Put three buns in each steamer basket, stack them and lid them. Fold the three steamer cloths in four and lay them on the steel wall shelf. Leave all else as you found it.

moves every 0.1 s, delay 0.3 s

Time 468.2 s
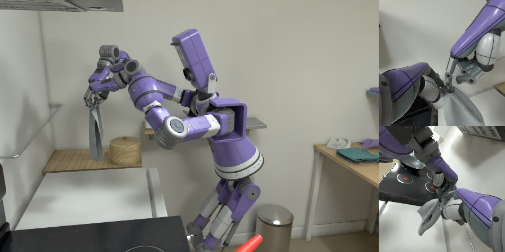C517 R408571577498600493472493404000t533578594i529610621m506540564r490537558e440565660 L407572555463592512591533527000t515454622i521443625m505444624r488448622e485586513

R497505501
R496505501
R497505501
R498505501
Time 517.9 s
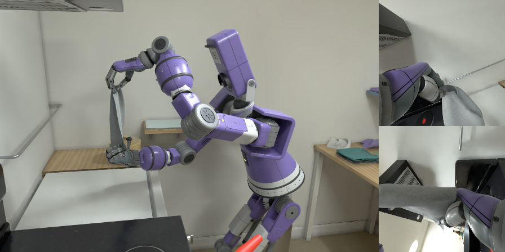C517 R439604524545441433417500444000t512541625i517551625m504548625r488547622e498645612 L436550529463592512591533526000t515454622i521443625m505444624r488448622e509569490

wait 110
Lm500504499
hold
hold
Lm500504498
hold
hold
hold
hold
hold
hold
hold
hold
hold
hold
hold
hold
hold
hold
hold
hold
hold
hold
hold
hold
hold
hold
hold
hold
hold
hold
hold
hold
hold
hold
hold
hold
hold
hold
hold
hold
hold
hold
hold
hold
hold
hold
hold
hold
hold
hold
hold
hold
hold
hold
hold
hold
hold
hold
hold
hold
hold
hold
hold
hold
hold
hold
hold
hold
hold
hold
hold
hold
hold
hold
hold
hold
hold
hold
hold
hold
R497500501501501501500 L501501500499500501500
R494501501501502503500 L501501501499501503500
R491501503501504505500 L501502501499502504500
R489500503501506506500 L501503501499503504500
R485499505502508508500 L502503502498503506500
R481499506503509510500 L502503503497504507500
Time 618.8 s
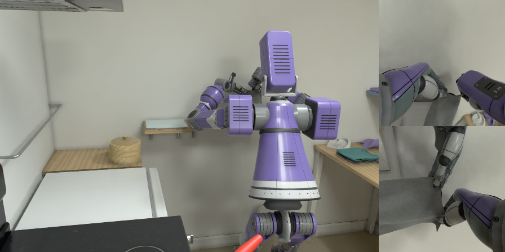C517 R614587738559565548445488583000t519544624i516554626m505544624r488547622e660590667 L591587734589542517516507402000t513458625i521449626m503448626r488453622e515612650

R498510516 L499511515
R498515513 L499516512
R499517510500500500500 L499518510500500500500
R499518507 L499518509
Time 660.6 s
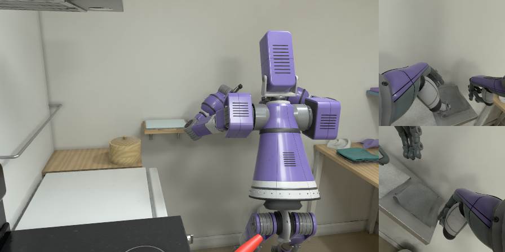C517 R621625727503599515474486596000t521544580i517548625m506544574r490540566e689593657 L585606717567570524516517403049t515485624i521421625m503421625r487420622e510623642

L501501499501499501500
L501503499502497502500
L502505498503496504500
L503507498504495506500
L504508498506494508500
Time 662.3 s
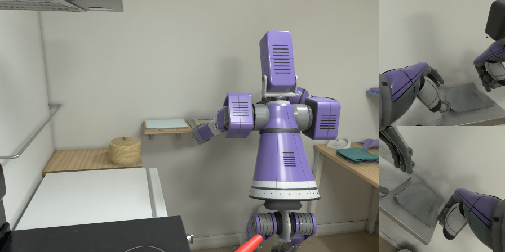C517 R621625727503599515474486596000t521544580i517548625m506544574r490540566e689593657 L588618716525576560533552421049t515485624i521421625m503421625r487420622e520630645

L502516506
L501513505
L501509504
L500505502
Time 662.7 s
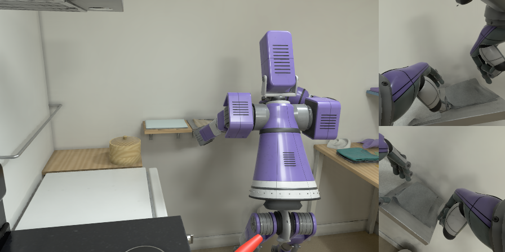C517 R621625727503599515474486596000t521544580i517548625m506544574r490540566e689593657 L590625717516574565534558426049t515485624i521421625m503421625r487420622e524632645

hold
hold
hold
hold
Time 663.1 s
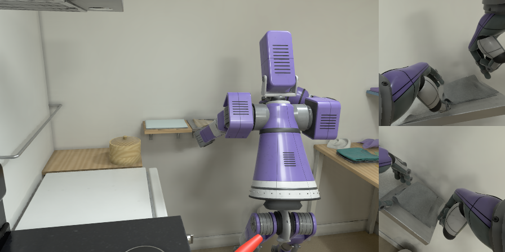C517 R621625727503599515474486596000t521544580i517548625m506544574r490540566e689593657 L590628718516574565534558426049t515485624i521421625m503421625r487420622e524634643

L500500501
L500501502
L499501502
L498502503
L497502504
L498502505
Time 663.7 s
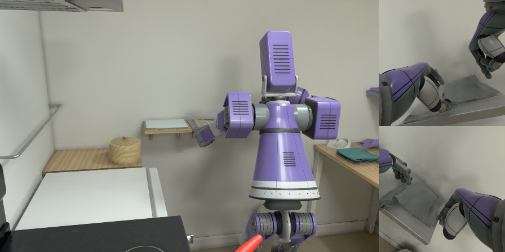C517 R621625727503599515474486596000t521544580i517548625m506544574r490540566e689593657 L590628719516574565534558426049t515485624i521421625m503421625r487420622e524634643

L498501505
L499501505
L499501505
L499501505
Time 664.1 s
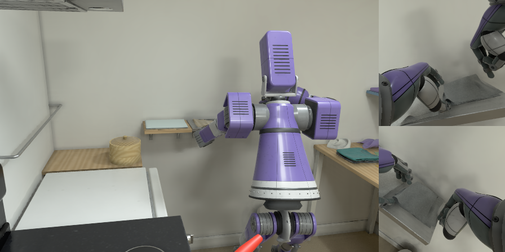C517 R621625727503599515474486596000t521544580i517548625m506544574r490540566e689593657 L588629721516574565534558426049t515485624i521421625m503421625r487420622e523634643

L500500504
L500500503
L500500502
L499501502
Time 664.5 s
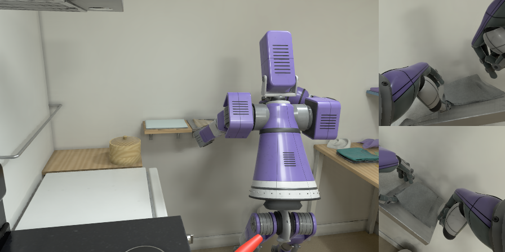C517 R621625727503599515474486596000t521544580i517548625m506544574r490540566e689593657 L588629723516574565534558426049t515485624i521421625m503421625r487420622e523634643

hold
hold
hold
hold
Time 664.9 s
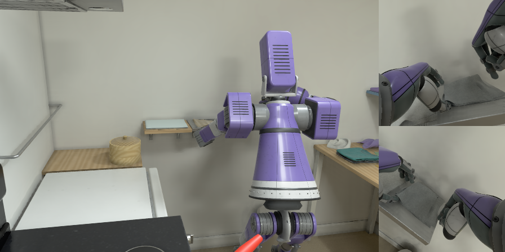C517 R621625727503599515474486596000t521544580i517548625m506544574r490540566e689593657 L588629724516574565534558426049t515485624i521421625m503421625r487420622e523634643

hold
L499499501
L498499502
L497499502
L497500501
L496500500
L496500500
L496500500
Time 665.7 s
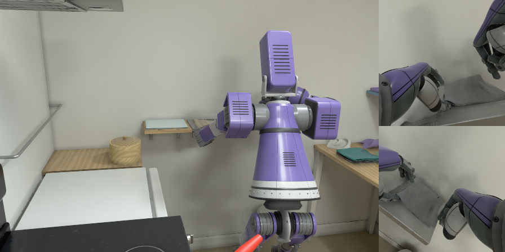C517 R621625727503599515474486596000t521544580i517548625m506544574r490540566e689593657 L587629724516574565534558426049t515485624i521421625m503421625r487420622e523633643

L496500500e494497500
L497501500
L497500500
L498500500
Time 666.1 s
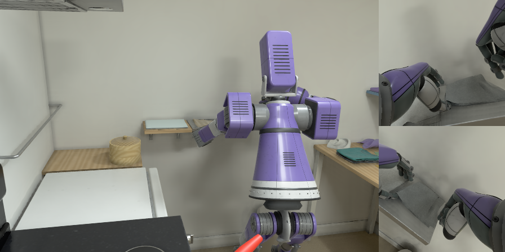C517 R621625727503599515474486596000t521544580i517548625m506544574r490540566e689593657 L586629724516574565534558426049t515485624i521421625m503421625r487420622e522633643

L498500500
hold
hold
hold
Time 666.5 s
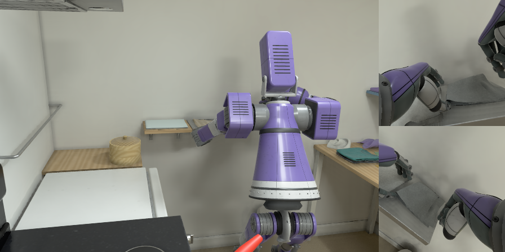C517 R621625727503599515474486596000t521544580i517548625m506544574r490540566e689593657 L584629724516574565534558426049t515485624i521421625m503421625r487420622e520632643

R500496499 L500499497
R500492498 L501498492
R500486496 L501496487
R501482495 L501494483t500503500i500498500m501498500r500498500
R501476493e503486498 L499488481t500505500i500495500m501496500r500496500
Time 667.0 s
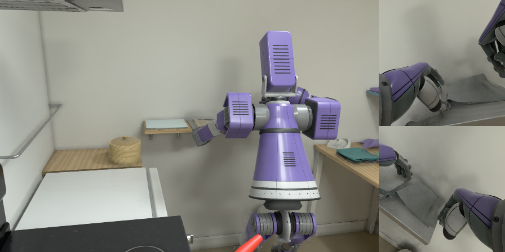C517 R621624727503599515474486596000t521544580i517548625m506544574r490540566e689593657 L584629724516574565534558426049t515485624i521421625m503421625r487420622e520633642

R502475490 L496483481t500502500i500498500m500498500r500498500
R502473489 L493478481t500506500i500494500m500494500r500494500
R502474488 L492478481t501502500i500498500m500498500r500498500e492490502
R500476488500500501500 L490478484497501500500t501507500i500493500m500493500r500493500
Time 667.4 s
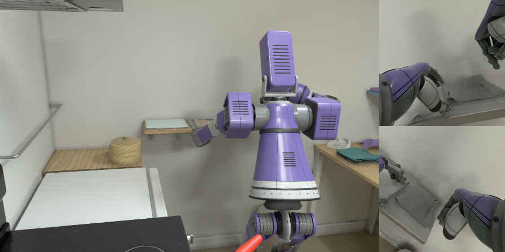C517 R621617725503599515474486596000t521544580i517548625m506544574r490540566e690589657 L585627717516574565534558426053t515487625i521419625m504419625r487419622e519633641

R499479487501501502500 L487477486495503499500t500502500i500498500m500498500r500498500
R498485487501501503500 L484478488492504497500t500507500i500493500m500493500r500493500
R497487487501501503500 L481477490491504497500t500503500i500498500m500498500r500498500
R497488487500501503500 L480476490490504497500t500507500i500493500m500493500r500493500
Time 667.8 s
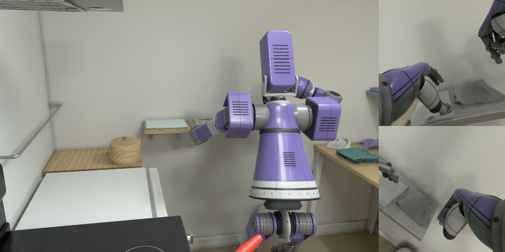C517 R622605719502599516474485596000t521544580i517548625m506544574r490540566e692583655 L581616709517576563534556424065t515493625i521413625m504413626r487412622e515628642

R496488486500502504500 L480476490490504497500t500503500i500497500m500497500r500497500
R496488487501502504500 L481477490490504496500t500508500i500493500m500492500r500492500e485481500
R496489488501501504500 L482478490490504496500t500503500i500497500m500497500r500497500
R496489488501501504500 L482478491490504497500t500507500i500493500m500492500r500493500
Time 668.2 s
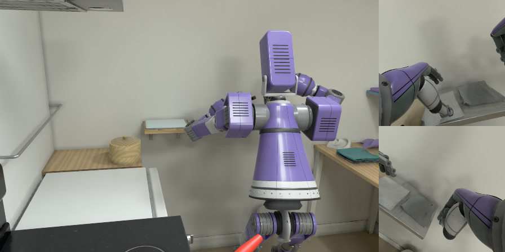C517 R621601714499599517476483596000t521544580i517548625m506544574r490540566e693582654 L575608704524581554532546417074t515498625i521408625m504409626r487408622e510624642

R496488488501501503500 L482478491490505497500t500503500i500497500m500496500r500497500
R497490489500501503500 L484481492491504497500t500507499i500494499m500493500r500493500e487480497
R498492491500501503500 L487485493492503498500t500503499i500498499m500497499r500497500e485478495
R498493493 L490487495494502498500t500504499i500496499m500496500r500495499e486480495
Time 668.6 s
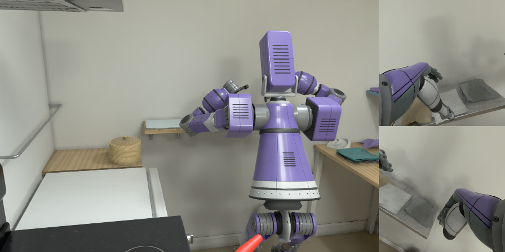C517 R619595708493598518480480596000t521544580i517548625m506544574r490540566e694581653 L567598699532586539528530409091t515506625i521399626m504400626r487400622e504615641

R499495495501501501500 L493491496496502499500e490486496
L496496498498501499500m500498500
hold
hold
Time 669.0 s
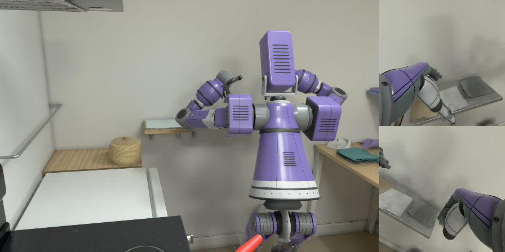C517 R618592705490598519481479596000t521544580i517548625m506544574r490540566e695579652 L562592695536588529525521406096t515510623i521396625m504396625r487395622e500608640

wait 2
Rt500500502i500503501m500500501
Rt499498518i499517504m500501510r500499505
Rt497481538i500532504m498513533r499502526
Rt496458540i502549499m498543547r497529550
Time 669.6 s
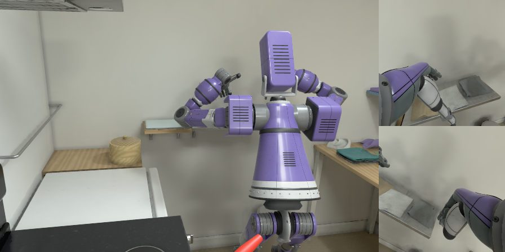C517 R618591705490598520482479596000t521544580i517548625m506544574r490540566e695579653 L561591695538589527525519405096t515512623i522394624m504394625r487393621e498606639

Rt496448524i504538497m498557538r497557548
Rt497461506m500549517r499556528
Rt499482499i503513497m500521502r500536506
Rt500493498i501510497m500509499r500515498
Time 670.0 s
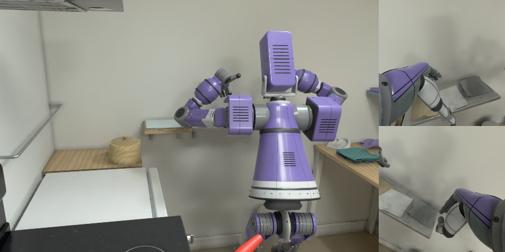C517 R618591705490598520482479596024t518528617i517577629m504557609r489543595e695579652 L561591695537589527525519405096t515512623i522394624m504394625r487393621e498607639

Rr500510498
hold
hold
hold
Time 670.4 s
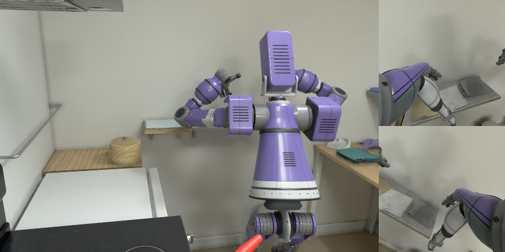C517 R618591705490598520482479596096t515490623i521602625m504603626r488600623e695579653 L561591695537589527525519405096t515512623i522394624m504394625r487393621e498607639

hold
hold
hold
hold
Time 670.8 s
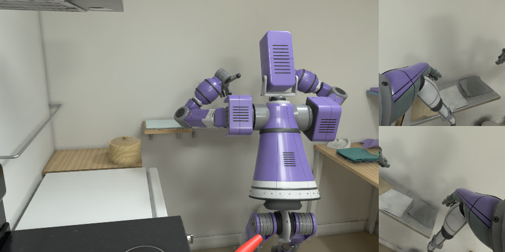C517 R618591705490598520482479596096t515488623i521603625m504606625r488607622e695579653 L561591695537589527525519405096t515512623i522394624m504394625r487393621e498607639

hold
hold
hold
hold
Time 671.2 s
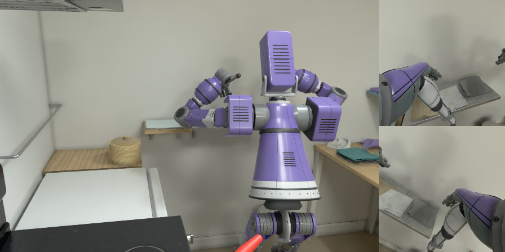C517 R618591705490598520482479596096t515488623i521603625m504606625r488607622e695579652 L561591695537589527525519405096t515512623i522394624m504394625r487393621e498607639

hold
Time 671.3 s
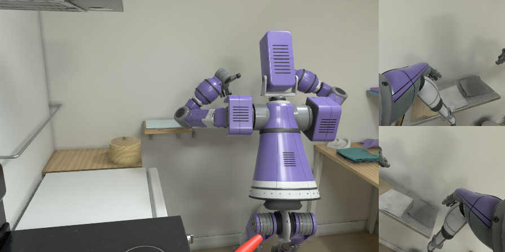C517 R618591705490598520482479596096t515488623i521603625m504606625r488607622e695579652 L561591695537589527525519405096t515512623i522394624m504394625r487393621e498607639

hold
hold
hold
hold
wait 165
done
